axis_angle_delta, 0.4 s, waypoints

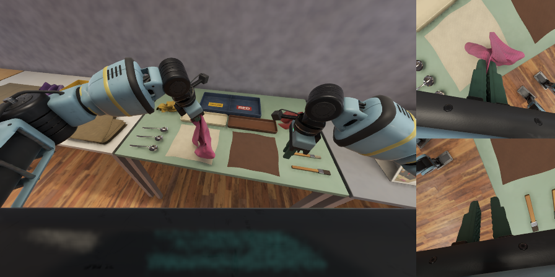R 381 -279 1034, 0 -1 -100, 94 -35 1, 16. L 516 46 1082, 35 -20 -91, -82 -53 -21, 2. Base. Head 0 49. Camera 95 0 1436, 66 0 -75, 0 -100 0

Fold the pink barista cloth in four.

right position: 0.0 0.0 0.0
left position: -3.0 -0.1 6.3; rotation: -0.01 0.92 0.38 8.7; gripper: 0.4
base: 0.0 0.0 0.0
